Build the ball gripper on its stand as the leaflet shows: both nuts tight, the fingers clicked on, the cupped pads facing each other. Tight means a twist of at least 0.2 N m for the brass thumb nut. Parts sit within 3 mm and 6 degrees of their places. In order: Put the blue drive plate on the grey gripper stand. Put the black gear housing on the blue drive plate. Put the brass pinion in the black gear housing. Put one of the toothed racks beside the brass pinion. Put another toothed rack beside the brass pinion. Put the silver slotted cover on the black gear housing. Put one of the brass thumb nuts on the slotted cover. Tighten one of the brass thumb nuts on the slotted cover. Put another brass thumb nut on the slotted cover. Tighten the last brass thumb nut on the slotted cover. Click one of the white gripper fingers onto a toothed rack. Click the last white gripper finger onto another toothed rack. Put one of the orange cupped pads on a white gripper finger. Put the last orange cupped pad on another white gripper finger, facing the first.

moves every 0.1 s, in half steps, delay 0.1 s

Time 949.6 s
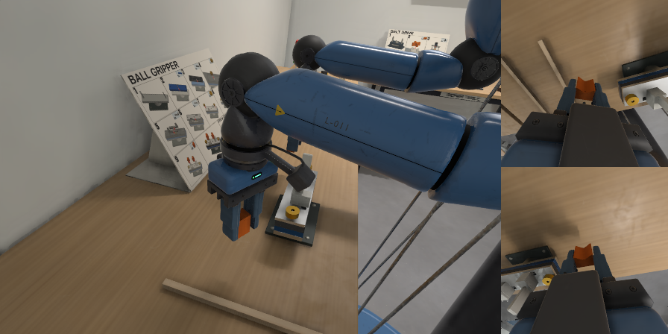C531 R535581414499600499530501595033e612519390 L502578333500600500578500563033e569519290

R503486498500466500500 L512478511500522500500
R503486498502464499500 L512478511500522500500
R505488497502464499500 L511478509500522500500
R505488497500466500500 L511478509500522500500
R503486498500466500500 L513478508500524500500
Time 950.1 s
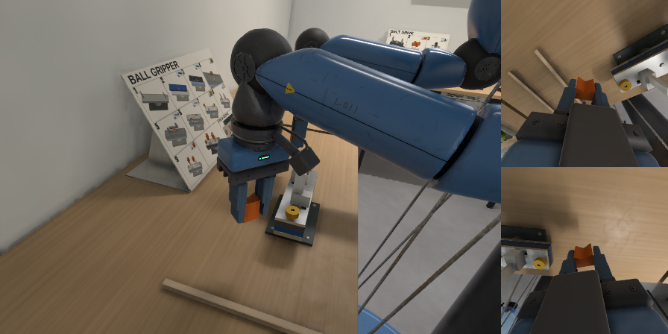C531 R536577414499600500497500600033e613519389 L505572336500600500589500545033e570519289

R504486499500466500500 L513478508500524500500
R503486498500464500500 L512478511502522499500
R503486498500464500500 L513478513501522497500
R503486498500466500500 L516480513499524498500
R504486499500466500500 L517482515500524500500
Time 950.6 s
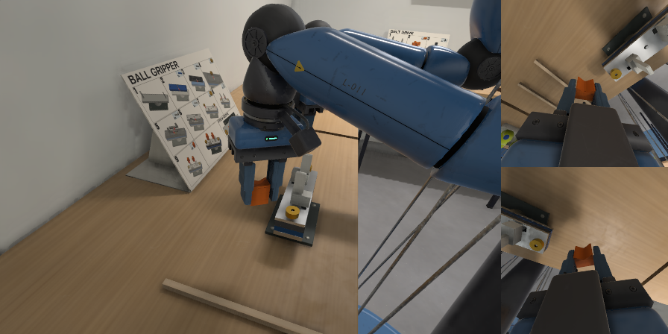C531 R537574413499600500464500593033e614519389 L509566339500600500597500523033e570519289

R505486497500466500500 L520486520500522500500
R505486497500466500500 L527488526500522500500
R503484498500464500500 L530492528500522500500
R504486499500464500500 L530494528500524500500
R503486498500466500500 L530494528502524499500
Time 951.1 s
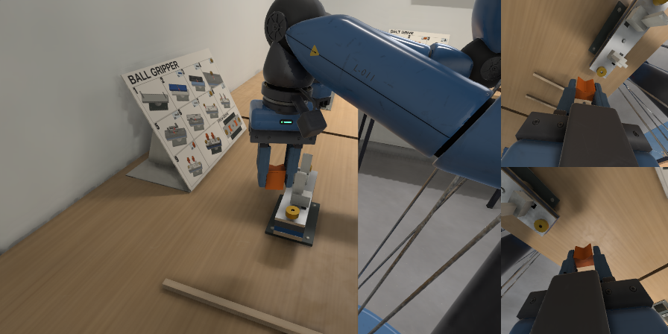C531 R538570413499600500434500575033e615518389 L516563346500600500600500501033e570519289

R503486498500466500500 L530492528502522499500
R505486497500466500500 L529492526500522500500
R503486498500466500500 L529494529500524500500
R503486498500466500500 L529496529500522500500
R503486498500466500500 L527498526500520500500
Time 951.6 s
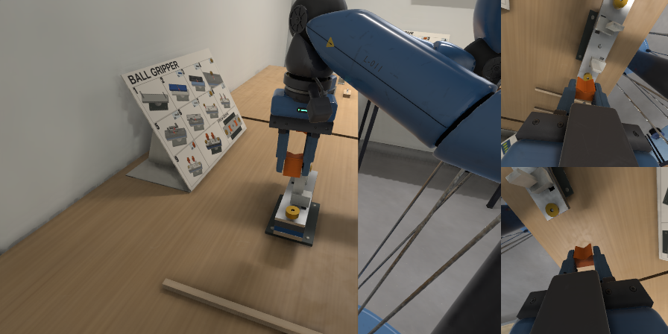C531 R539566412499600499413500550033e615518389 L524562354500600500598500479033e569519290

R503488498500472500500 L522500522502516499500
R503490498500478500500 L517504518502512499500
R502494499500486500500 L511506512500510500500
R500496500500492500500 L507504507500506500500
R500498500500496500500
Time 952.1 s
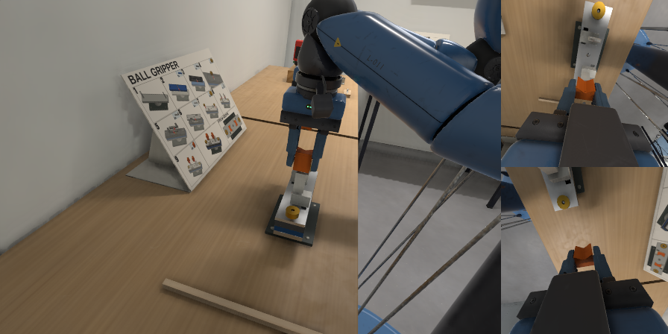C531 R540564412500600499405500533033e616518389 L528563358500600500595500468033e569519291

hold
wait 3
L500500500
L500504500
L498506501
L500506500
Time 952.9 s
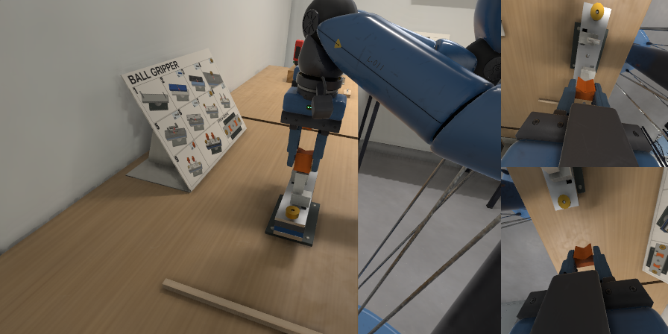C531 R540564412499600499405500532033e616518389 L528563358500600500595500468033e569519291

L500504500
L500504500
L500504500
L502504499
L502506499
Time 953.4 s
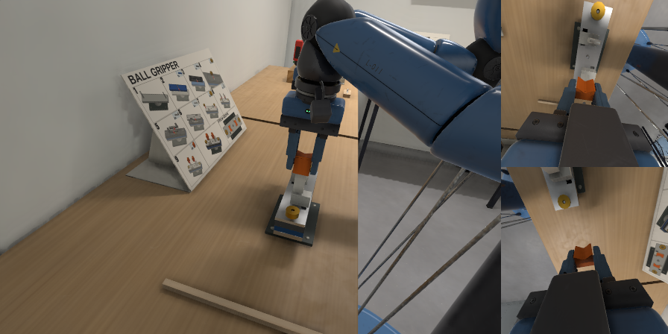C531 R540564412499600499405500532033e616518389 L528565358500600500595500468033e569519291

L500508500
L500510500
L500510500
L500510500
L500510500
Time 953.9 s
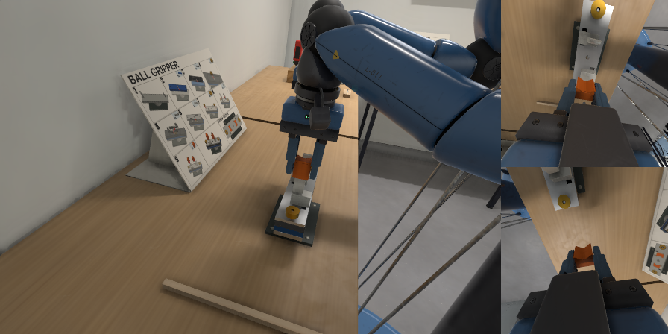C531 R540564412499600499405500532033e616518389 L528567358500600500595500468033e569519290

L500512500
L502512499
L502510499
L500510500
L499510498
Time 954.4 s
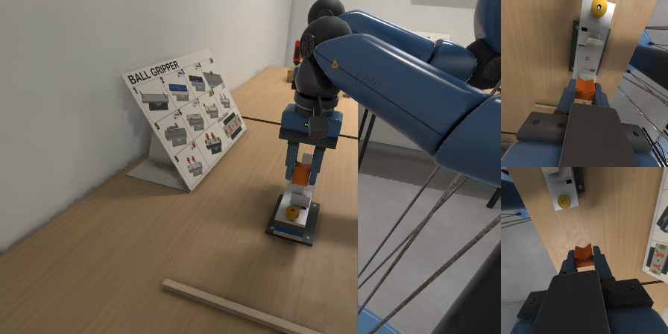C531 R540564412499600499405500532033e616518389 L528571358500600500595500468033e570519290

L499508498
L500506500
L500506500
L500506500
L500506500
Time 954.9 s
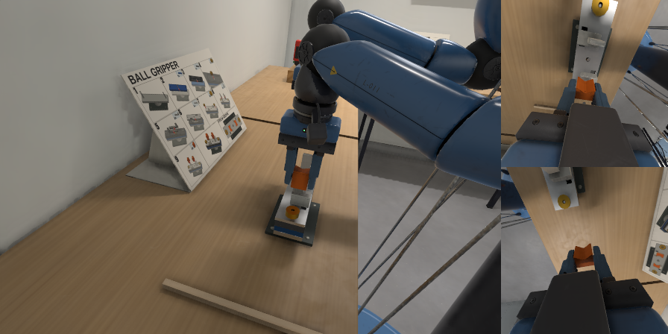C531 R540564412499600499405500532033e616518389 L528573358500600500595500468033e570519290

L500500500
hold
hold
hold
hold
hold
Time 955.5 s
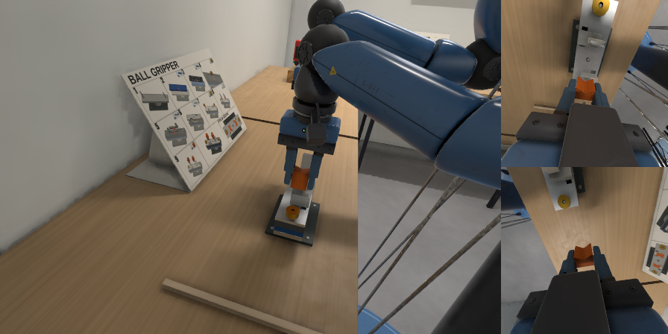C531 R540564412499600499405500532033e616518389 L528573358500600500595500468033e570519290

hold
L500502500
L500506500
L500510500
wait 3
L500512500
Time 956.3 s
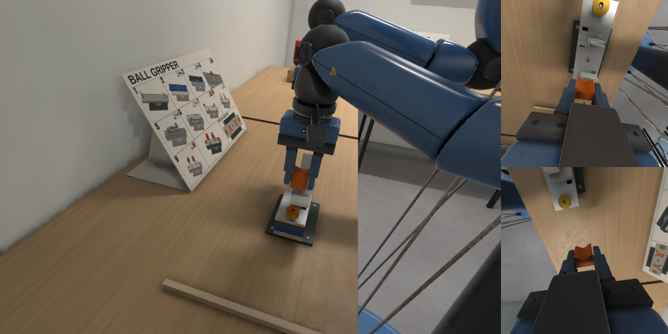C531 R540564412499600499405500532033e616518389 L528573358500600501595500468033e570519290

hold
hold
L502508499
L502506499
L502504499
L502502499
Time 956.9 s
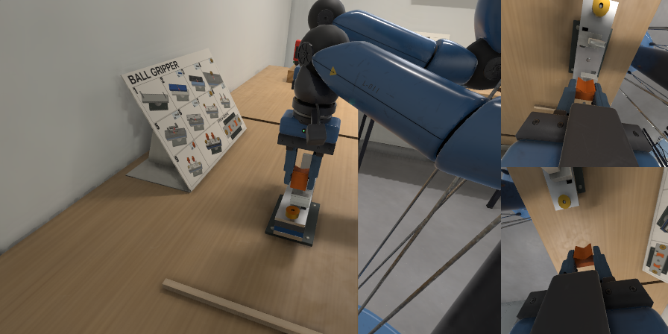C531 R540564412499600499405500532033e616518389 L528573358500600501595500468033e570519290

L502500499
L500498500
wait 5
L500504500
L500510500
L500516500
